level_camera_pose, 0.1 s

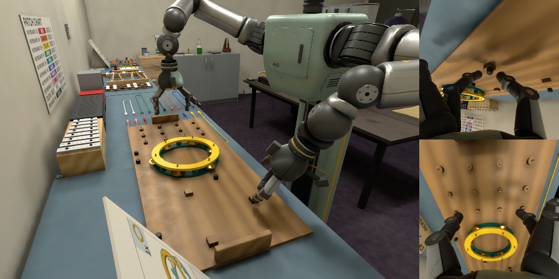R -145 301 903, 0 100 0, 94 0 35, 100, tips 0 -60 145, 23 100 131, 0 58 147, -23 103 129. L 125 373 486, -44 87 22, -41 2 -91, 26, tips 0 23 145, 23 -102 129, 0 -21 146, -23 -102 129. Base. Camera 1239, 0 43 90, 100 0 0
R464575476500600500594500535100t500500500i500500500m500500500r500500500 L531593371456587522459502409026t500500500i500500500m500500500r500500500 B500500500

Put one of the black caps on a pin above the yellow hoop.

R464575476500600500593500535101i500503497 L531594371456587522459502409026m500499500
